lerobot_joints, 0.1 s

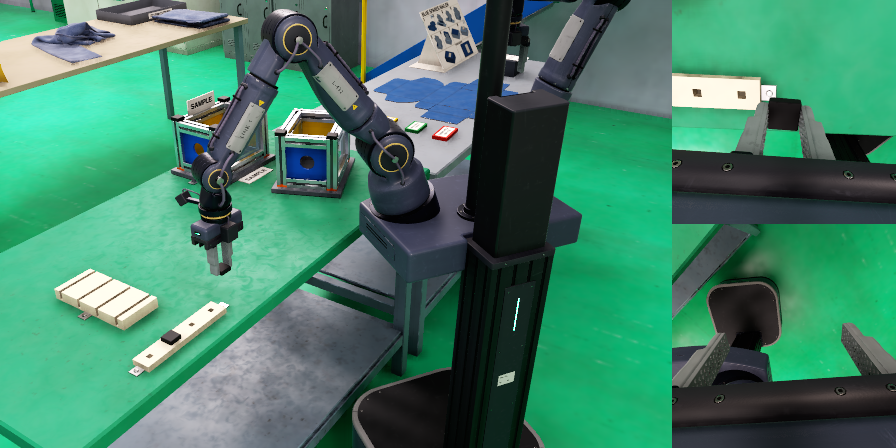R joints -14 -6 -12 106 -22 82 6, 332 -295 352, 0 0 -100, 0 -100 0, 110. L joints 84 19 -10 105 7 36 -64, 50 597 94, 0 0 -100, 54 -84 0, 29. Torso joints 595. Base. Camera -1194 837 888, 81 -33 -49, -38 -92 0
{"right_j1.pos": -14.4, "right_j2.pos": -6.3, "right_j3.pos": -12.3, "right_j4.pos": 105.5, "right_j5.pos": -21.6, "right_j6.pos": 82.1, "right_j7.pos": 5.5, "right_grip.pos": 100, "left_j1.pos": 83.7, "left_j2.pos": 18.8, "left_j3.pos": -9.7, "left_j4.pos": 105.3, "left_j5.pos": 6.6, "left_j6.pos": 36.1, "left_j7.pos": -64.1, "left_grip.pos": 26, "t1.pos": 594.7, "forward.pos": 0.0, "left.pos": 0.0, "turn_left.pos": 0.0}

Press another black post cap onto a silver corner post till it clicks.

{"right_j1.pos": -14.4, "right_j2.pos": -6.3, "right_j3.pos": -12.3, "right_j4.pos": 105.5, "right_j5.pos": -21.5, "right_j6.pos": 82.0, "right_j7.pos": 5.5, "right_grip.pos": 100, "left_j1.pos": 82.4, "left_j2.pos": 17.5, "left_j3.pos": -9.9, "left_j4.pos": 106.9, "left_j5.pos": 5.7, "left_j6.pos": 35.8, "left_j7.pos": -63.0, "left_grip.pos": 18, "t1.pos": 594.7, "forward.pos": 0.1, "left.pos": 0.0, "turn_left.pos": 0.0}
